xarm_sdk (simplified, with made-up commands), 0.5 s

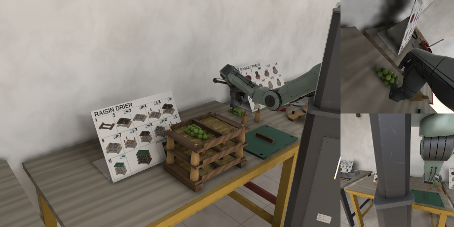R 524 486 52, -8 -14 -99, 94 -35 -3, 34, tips 21 19 134, 21 93 135, 8 53 89, -13 48 79. Base. Camera -1239 168 782, 84 36 -41, 40 -92 1
arm.set_servo_cartesian([524.5, 486.4, 52.1, -178.5, 9.0, 69.6])
arm.set_gripper_position(253)
arm.move_thumb(20.9, 19.4, 134.2)
arm.move_index(21.1, 92.9, 134.8)
arm.move_middle(8.0, 52.7, 89.4)
arm.move_ring(-13.4, 48.5, 79.3)
base.move(0.0, 0.0, 0.0)

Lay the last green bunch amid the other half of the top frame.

arm.set_servo_cartesian([524.3, 484.7, 23.3, -178.5, 9.0, 69.6])
arm.set_gripper_position(263)
arm.move_thumb(20.0, 18.4, 136.2)
arm.move_index(20.1, 93.9, 137.8)
arm.move_middle(8.1, 52.8, 89.1)
arm.move_ring(-13.4, 48.5, 79.4)
